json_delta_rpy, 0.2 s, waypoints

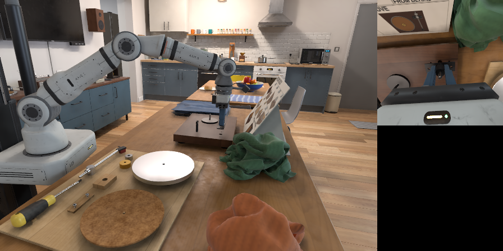R 749 128 103, 0 0 -100, -19 -98 0, 21. Base. Camera 649 -790 401, -4 94 -33, 100 5 2

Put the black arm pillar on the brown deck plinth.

{"arm": {"position": {"x": -0.2, "y": 0.2, "z": -14.2}, "rotation": {"roll": 0.0, "pitch": 0.0, "yaw": -0.1}, "grip": 0.00}}
